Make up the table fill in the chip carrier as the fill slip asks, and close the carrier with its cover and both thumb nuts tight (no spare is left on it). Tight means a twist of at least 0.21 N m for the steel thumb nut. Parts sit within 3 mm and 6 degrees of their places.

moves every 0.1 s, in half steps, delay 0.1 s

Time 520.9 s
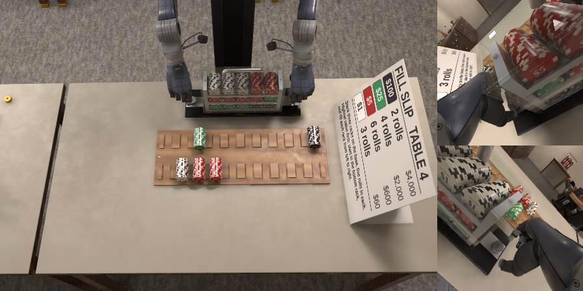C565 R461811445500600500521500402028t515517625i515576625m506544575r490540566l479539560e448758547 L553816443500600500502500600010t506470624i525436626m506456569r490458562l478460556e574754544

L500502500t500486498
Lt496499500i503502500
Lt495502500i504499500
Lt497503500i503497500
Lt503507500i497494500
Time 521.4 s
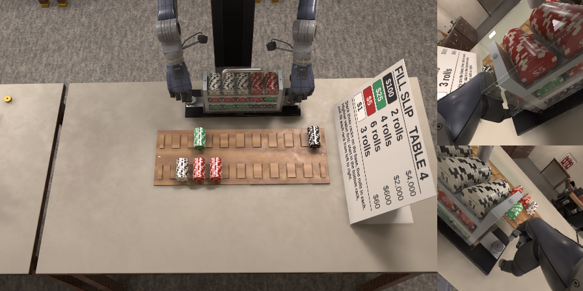C565 R461811445500600500521500402028t515517625i515576625m506544575r490540566l479539560e448758547 L553816443500600500502500600006t498468624i532439625m506456569r490458562l478460556e574755544

Lt512509500i489492500
Lt517508500i483493500
Lt515504499i486497499
Lt509497499i493503499
Lt503491498i499509498
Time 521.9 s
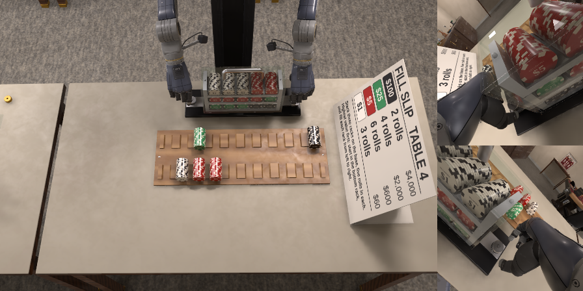C565 R461811445500600500521500402028t515517625i515576625m506544575r490540566l479539560e448758547 L553816443500600500502500600019t515477624i515430625m506456569r490458562l478460556e574755544

Lt501487498i501513498
Lt498489498i502512498
Lt497490498
Lt496489498i503511497
Lt495489498i504512497
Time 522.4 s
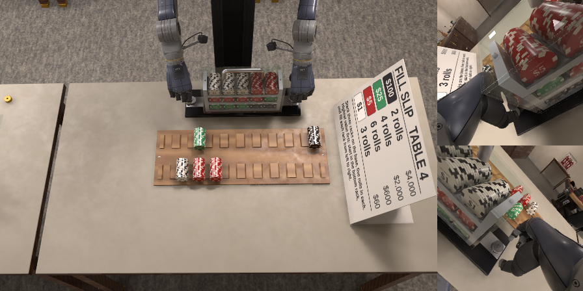C565 R461811445500600500521500402028t515517625i515576625m506544575r490540566l479539560e448758547 L553816443500600500502500600014t515473624i516434625m507456569r490458562l478460556e574755544

Lt495487498i506512497
Lt495486498i506513497
Lt496485498i505514497
Lt498485498i502514497
Lt500486498i500513497
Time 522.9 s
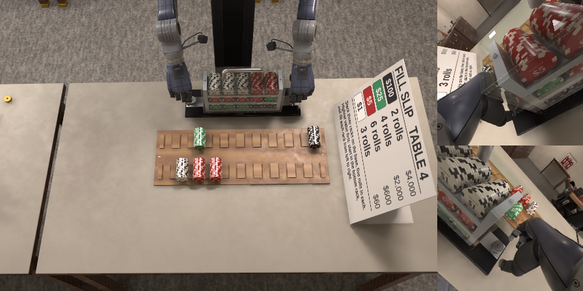C565 R461811445500600500521500402028t515517625i515576625m506544575r490540566l479539560e448758547 L553816443500600500502500600008t505470624i527437625m506456569r490458562l478460556e574755544

Lt496497500i503503500
Lt495500500i504500500
Lt496502500i504498500
Lt500505499i499495499
Lt509508500i492492500
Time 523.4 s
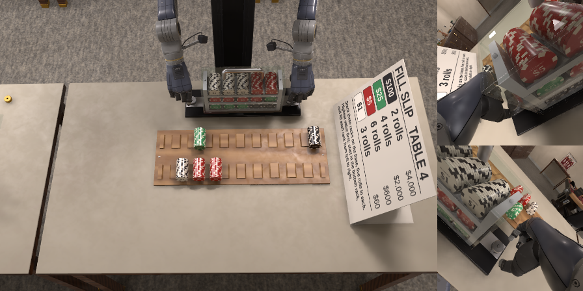C565 R461811445500600500521500402028t515517625i515576625m506544575r490540566l479539560e448758547 L553816443500600500502500600006t498468624i533438626m506456569r490458562l478460556e574755544

Lt516509500i485492500
Lt517507500i484495500
Lt511501499i490501499
Lt505493499i496507499
Lt502488498i501512498
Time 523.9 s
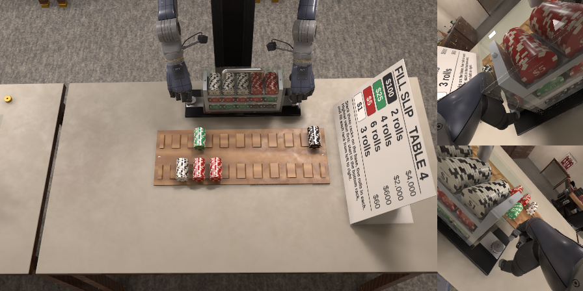C565 R461811445500600500521500402028t515517625i515576625m506544575r490540566l479539560e448758547 L553816443500600500502500600018t516476624i515431625m506456569r490458562l478460556e574755544

Lt498488498i502512498
hold
Lt497489498i503511497
Lt496489498i504512497
Lt495488498i505512497
